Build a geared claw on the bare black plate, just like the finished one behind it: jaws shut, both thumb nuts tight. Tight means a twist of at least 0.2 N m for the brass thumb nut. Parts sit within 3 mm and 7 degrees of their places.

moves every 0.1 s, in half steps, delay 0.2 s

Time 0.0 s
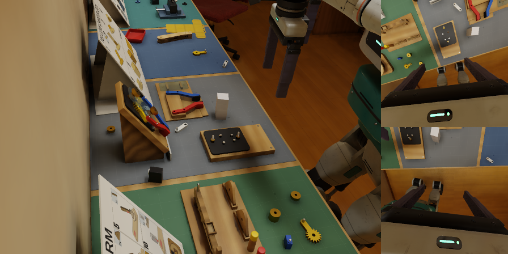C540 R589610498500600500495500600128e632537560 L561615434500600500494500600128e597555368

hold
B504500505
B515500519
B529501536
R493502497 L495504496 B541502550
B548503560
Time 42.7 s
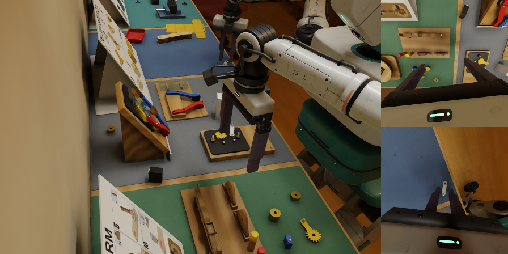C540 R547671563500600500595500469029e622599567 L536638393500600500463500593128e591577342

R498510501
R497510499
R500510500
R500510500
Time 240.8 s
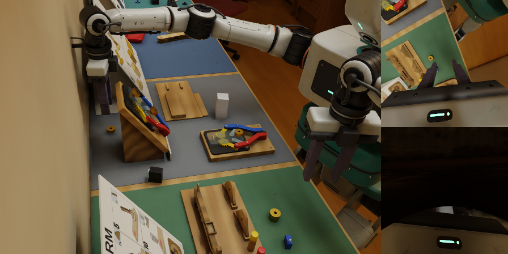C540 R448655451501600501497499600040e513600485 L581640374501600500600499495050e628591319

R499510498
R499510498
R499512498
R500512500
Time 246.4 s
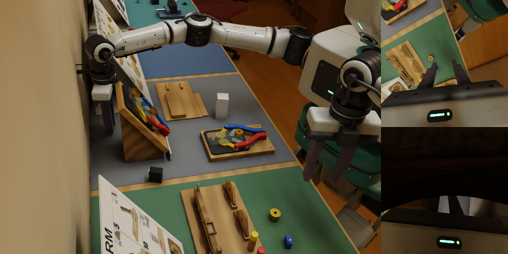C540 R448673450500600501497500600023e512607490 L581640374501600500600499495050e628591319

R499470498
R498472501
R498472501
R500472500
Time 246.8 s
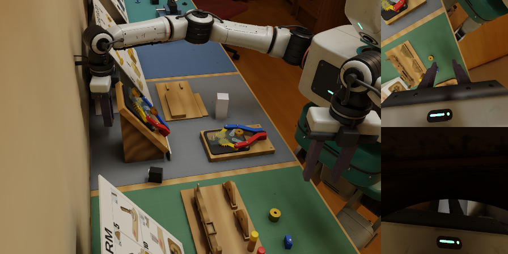C540 R448666450500600501497499600023e512605489 L581640374501600500600499495050e628591319

R500472500
R500472500
R501472502
R500470504
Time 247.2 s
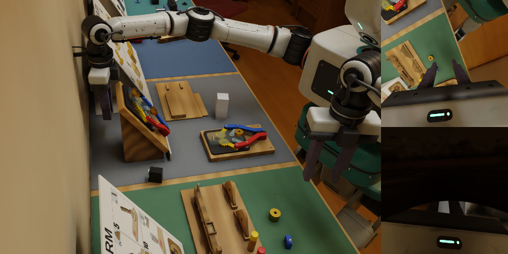C540 R448660450500600500497500600023e513602488 L581640374501600500600499495050e628591319

R499470506
R499472506
R499472506
R498472508
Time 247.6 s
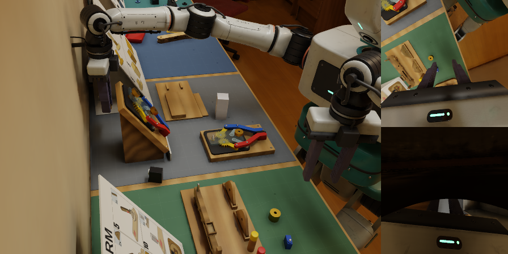C540 R448654451500600500497500600023e513599486 L581640374501600500600499495050e628591319

R497474511
R497474511
R498478508
R499486506
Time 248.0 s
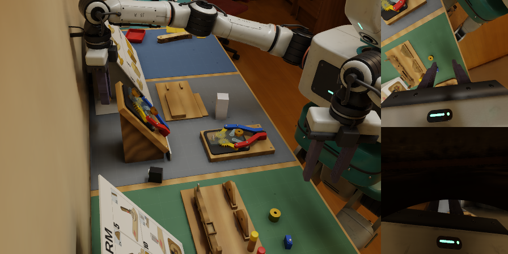C540 R447648453500600500497500600023e514597485 L581640374501600500600499495050e628591319

R499494503
R501498502
hold
hold
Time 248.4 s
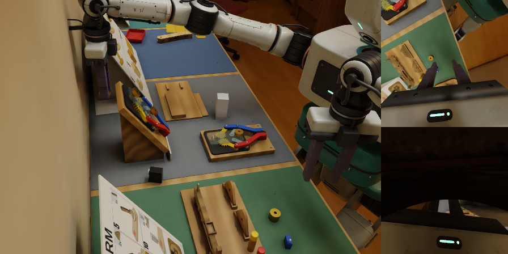C540 R447644454500600500497500600023e514595483 L581640374501600500600499495050e628591319

R513498506
R531496511e506492567
R551492518498502501500
R565494521
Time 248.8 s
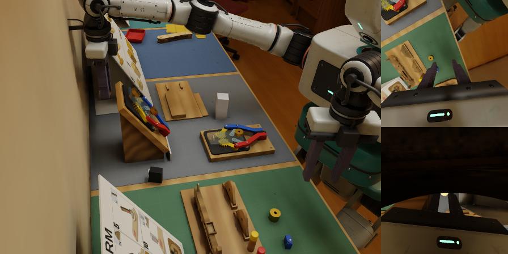C540 R448644455500600501497499600023e514595486 L580640374501600500600499495050e628591319

R569496520
R569498520
R571498519
R571496519501502497500
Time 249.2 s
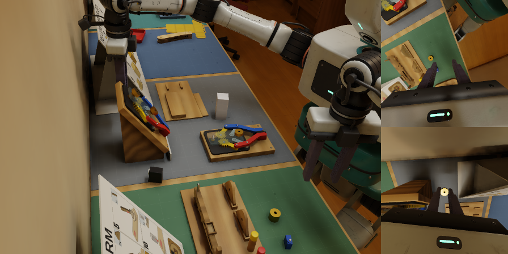C540 R461643459499600500498500600023e518595506 L581640374501600500600499495050e628591319

R570496518
R572500517
R572502514
R570502510
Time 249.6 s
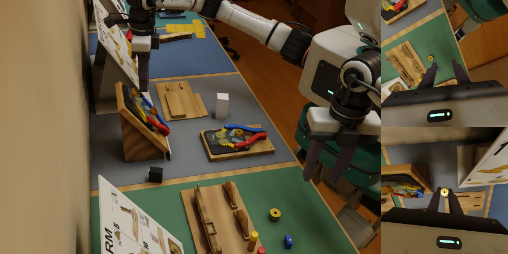C540 R476643463499600501498499600023e522597519 L581640374501600501600499495050e628591319

R570502503501502497500
R572502495e514504522
R569504483499502498500e510496513
R565506471
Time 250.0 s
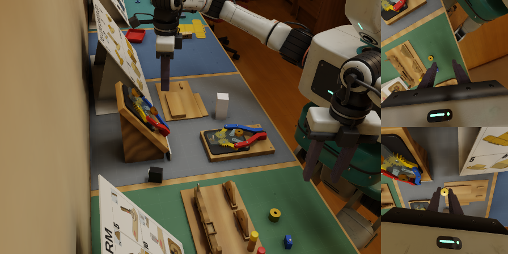C540 R492643465499600501499499600023e526601528 L581640374501600500600499495050e628591319

R559506463501502497500
R557504455
R551504449499502498500
R546506445
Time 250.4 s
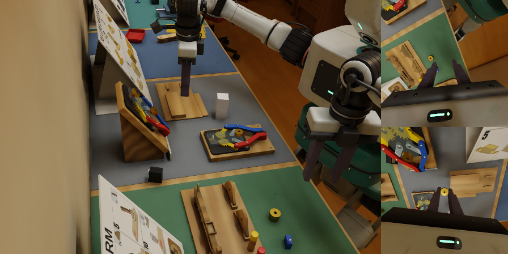C540 R506644460499600501501499600023e527600528 L581640374501600500600499495050e628591319

R545512444499502498500
R543518445
R541526449e486484462
R537536453e487488464
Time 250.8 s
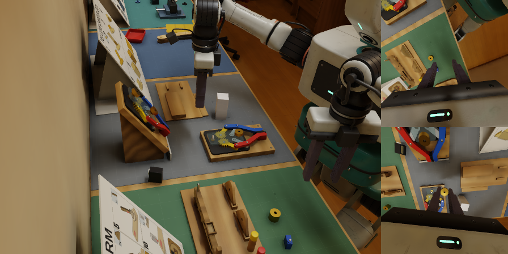C540 R517646448500600501502499600023e523596521 L581640374501600500600499495050e628591319

R529548463497502499500e488502472
R522558475e489510479
R512550485
R503534493
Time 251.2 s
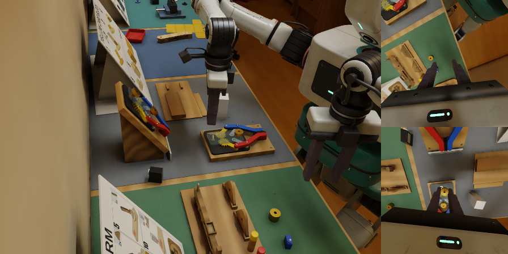C540 R525654438500600501503499600023e520594512 L581640374501600500600499495050e628591319

R500518500500500500500
hold
R500500500
hold
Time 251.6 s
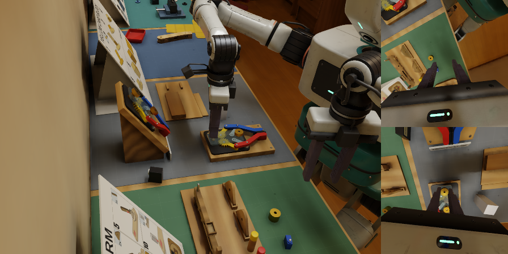C540 R526662436500600500503500600023e519596511 L581640374501600500600499495050e628591319

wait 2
R501502502
hold
R500502500
R500502500
R500504500
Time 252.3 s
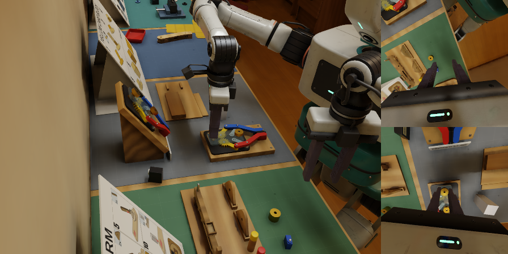C540 R527663436500600500503499600023e519597511 L581640374501600500600499495050e628591319

hold
R500504500
hold
R500504500
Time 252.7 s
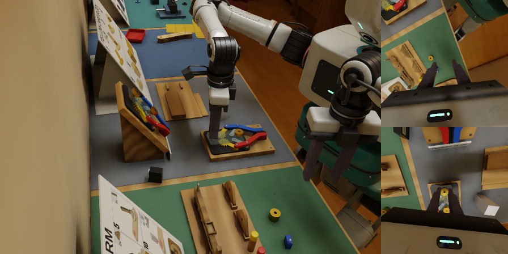C540 R527663436500600501503499600023e519597511 L581640374501600500600499495050e628591319

hold
R502504499
hold
R500504500
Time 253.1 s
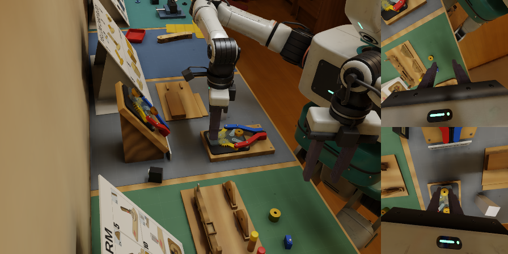C540 R527664436500600501503499600023e518597511 L581640374501600500600499495050e628591319

R500504500
hold
R500502500
hold
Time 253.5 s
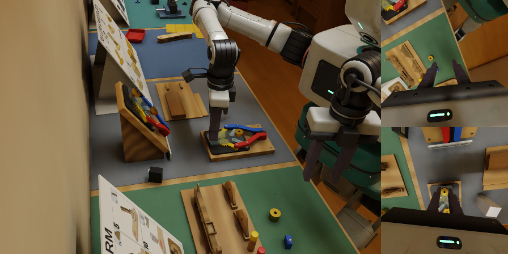C540 R527665436500600500503500600023e518597511 L581640374501600500600499495050e628591319

hold
R500502500500500500506
hold
hold
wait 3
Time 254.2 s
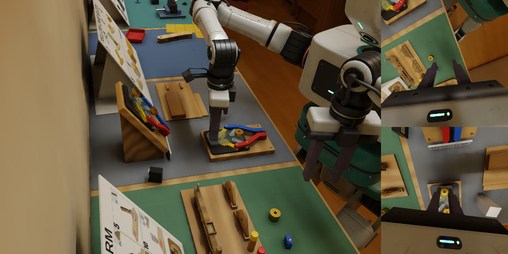C540 R527665436500600500503500600023e518597511 L581640374501600500600499495050e628591319

R500502500500506500500
R500502500500520500500
R500502500500528500500
R500502500500530500500
R500502500500532500500
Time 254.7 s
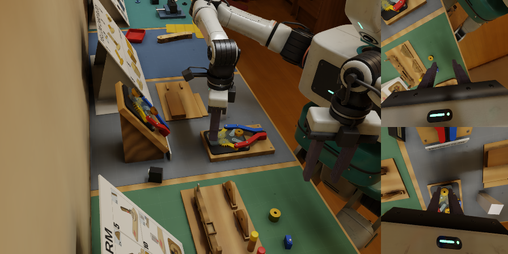C540 R527665436500600500513500599023e518597511 L581640374501600500600499495050e628591319

R500502500500532500500
R500502500500530500500
R500502500500530500500
R500502500500532500500
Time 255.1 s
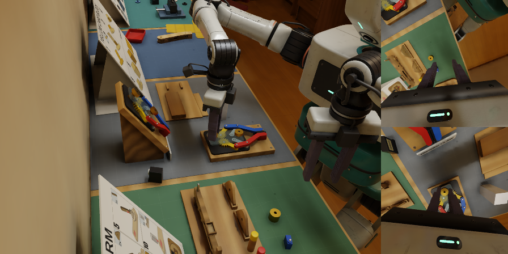C540 R527665436500600500535500594023e518597511 L581640374501600500600499495050e628591319

R501502502500532500500
R501502502500532500500
R501502502500530500500
R500502500500530500500
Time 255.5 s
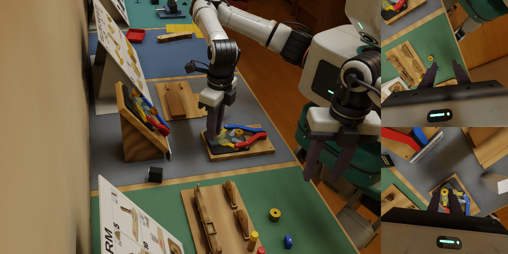C540 R527665436500600500556500583023e518597511 L581640374501600500600499495050e628591319

R500502500500532500500
R500502500500532500500
R500502500500530500500
R500502500500530500500
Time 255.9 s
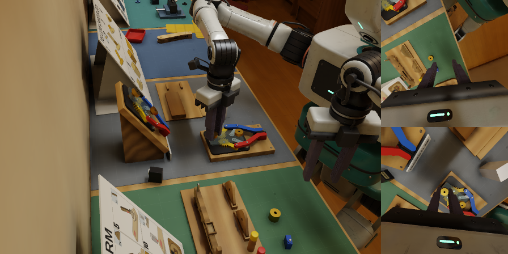C540 R527665436500600500574500568023e518597511 L581640374501600500600499495050e628591319

R500502500500530500500
R500502500500524500500
R500502500500512500500
hold
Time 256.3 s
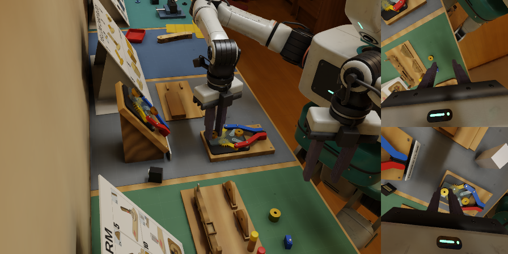C540 R527665436500600500587500550023e518597511 L581640374501600500600499495050e628591319

hold
R500502500500518500500
R500502500500546500500
R500502500500566500500
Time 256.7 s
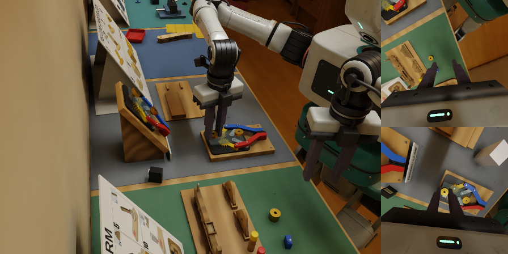C540 R527665436500600500589500546023e518597511 L581640374501600500600499495050e628591319

R500502500500574500500
R500502500500576500500
R500502500500576500500
R500502500500576500500
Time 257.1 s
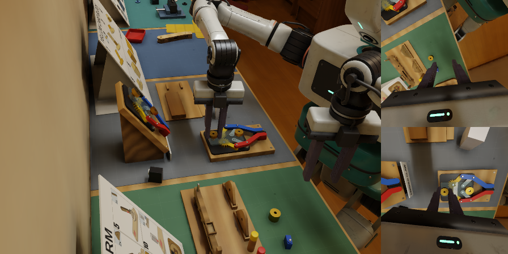C540 R527665436500600500600500498023e518597511 L581640374501600500600499495050e628591319

R500502500500574500500
R500502500500574500500
R500502500500576500500
R500502500500576500500
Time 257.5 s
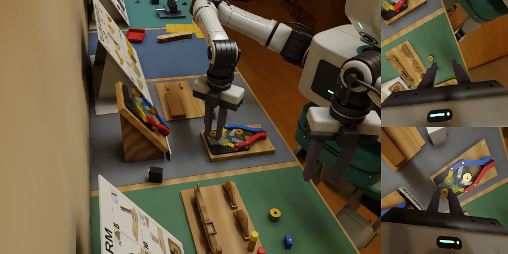C540 R527665436500600500584500445023e519596511 L581640374501600500600499495050e628591319

R500502500500574500500
R500502500500574500500
R500502500500576500500
R500502500500576500500
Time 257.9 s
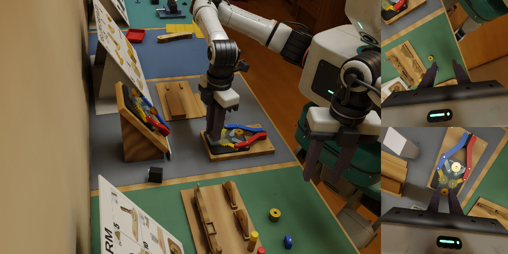C540 R527665436500600500541500409023e519596511 L581640374501600500600499495050e628591319

R500502500500574500500
R500502500500574500500
R500502500500576500500
R500502500500576500500
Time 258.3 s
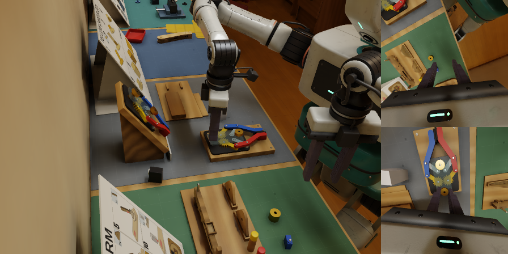C540 R527665436500600500486500401023e519596511 L581640374501600500600499495050e628591319

R500502500500574500500
R500502500500574500500
R500502500500558500500
R500502500500528500500
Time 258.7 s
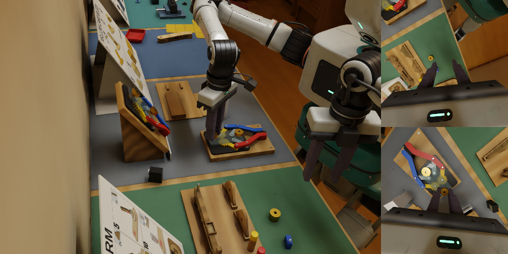C540 R527665436500600500435500424023e519595511 L581640374501600500600499495050e628591319

R500502500500508500500
hold
hold
R500500500500500500514
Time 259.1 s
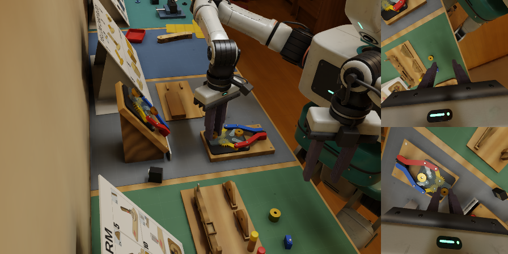C540 R527665436500600500421500438023e519595511 L581640374501600500600499495050e628591319

hold
hold
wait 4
R500500500500472500500
R500500500500426500500
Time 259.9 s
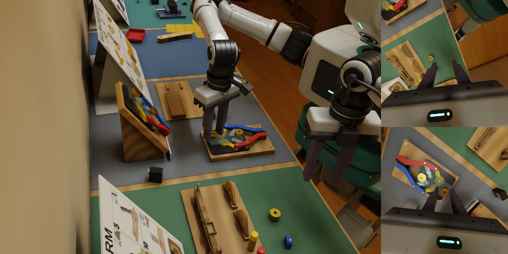C540 R527665436500600500421500438037e519595511 L581640374501600500600499495050e628591319

R500500500500394500500
R500500500500382500500
R500500500500382500500
R500500500500382500500
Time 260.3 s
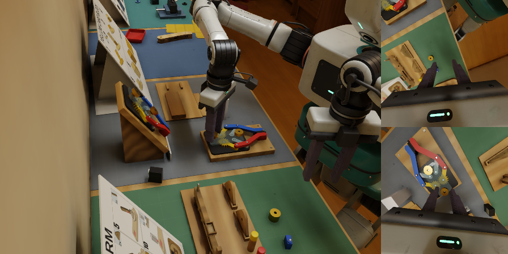C540 R527665436500600500459500409037e518597511 L581640374501600500600499495050e628591319

R500500500500382500500
R500502500500382500500
R499500498500382500500
R500500500500382500500
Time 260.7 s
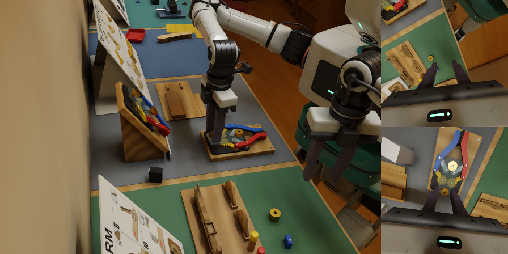C540 R527665437500600500545500411037e518600511 L581640374501600500600499495050e628591319

R500500500500380500500
R500500500500380500500
R500500500500382500500
R501500502500382500500
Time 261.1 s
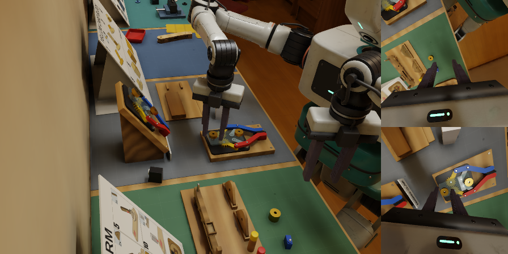C540 R527665436500600500598500480037e517603510 L581640374501600500600499495050e628591319

R500500500500408500500
R500500500500456500500
hold
R500500500
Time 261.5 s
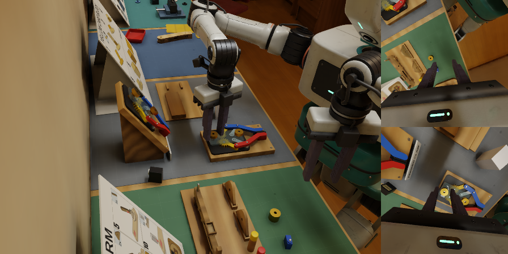C540 R526665436500600500581500558037e517605510 L581640374501600500600499495050e628591319

hold
hold
R500500500500500500496
hold
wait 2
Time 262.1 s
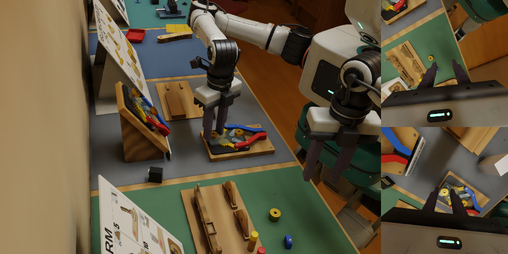C540 R526665436500600500578500562037e517605510 L581640374501600500600499495050e628591319

R500500500500500500496
hold
R500500500500500500496
hold
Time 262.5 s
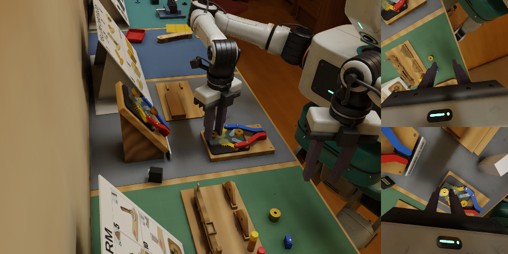C540 R526665436500600500578500562029e517605510 L581640374501600500600499495050e628591319

R500500500500500500496
hold
R500500500500500500496
hold
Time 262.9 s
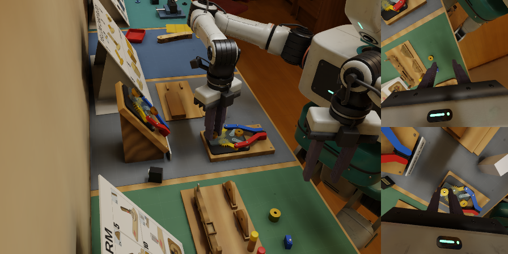C540 R526665436500600500578500562023e517605510 L581640374501600500600499495050e628591319

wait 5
R500500500500518500500
R500500500500550500500
R500500500500572500500
R500500500500578500500
R500500500500578500500
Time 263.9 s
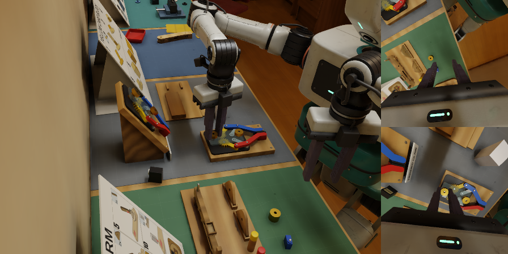C540 R527665436500600500591500541023e517605510 L581640374501600500600499495050e628591319

R500500500500578500500
R500500500500580500500
R500500500500580500500
R500500500500578500500
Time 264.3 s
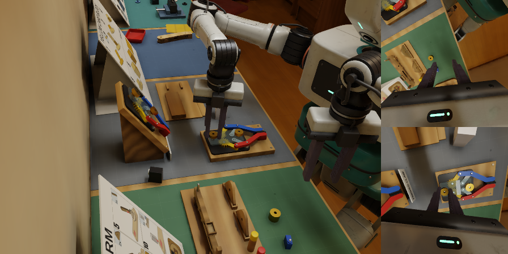C540 R527665437500600500598500483023e517605510 L581640374501600500600499495050e628591319

R500500500500578500500
R500500500500578500500
R500500500500578500500
R500500500500578500500
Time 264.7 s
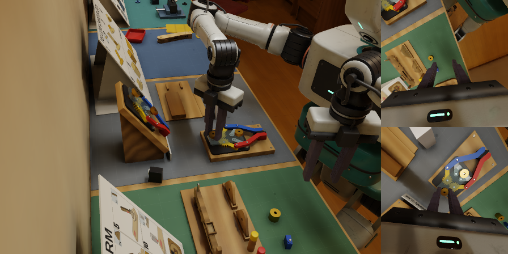C540 R527665437500600500571500430023e517605510 L581640374501600500600499495050e628591319

R500500500500580500500
R500500500500580500500
R500500500500578500500
R500500500500578500500
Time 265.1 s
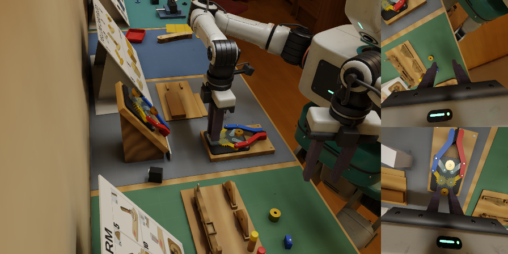C540 R527665436500600500519500402023e517605510 L581640374501600500600499495050e628591319

R500500500500578500500
R500500500500578500500
R500500500500580500500
R500500500500580500500
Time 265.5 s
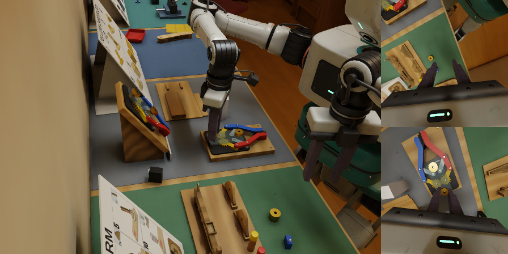C540 R527665436500600500461500408023e517604510 L581640374501600500600499495050e628591319

R500500500500560500500
R500500500500528500500
hold
hold
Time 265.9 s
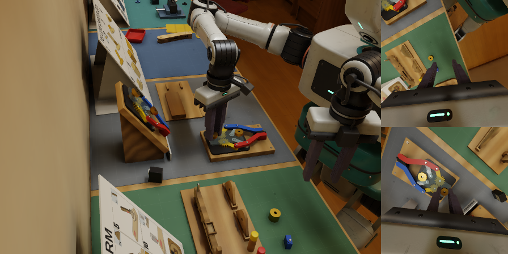C540 R527665436500600500422500437023e517604510 L581640374501600500600499495050e628591319

R500500500500500500514
hold
hold
hold
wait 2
